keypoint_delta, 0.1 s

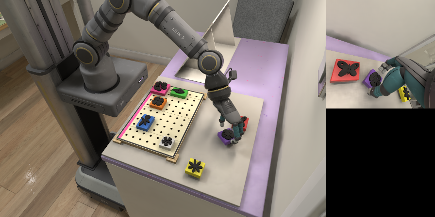R 158 557 449, 0 100 0, 40 0 -91, 53, tips 13 6 105, 18 72 105, 4 72 105. Camera 608, -5 70 71, 100 7 0

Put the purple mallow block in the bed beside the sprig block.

R499517500498499503502499495t500500500i500499500m500500500
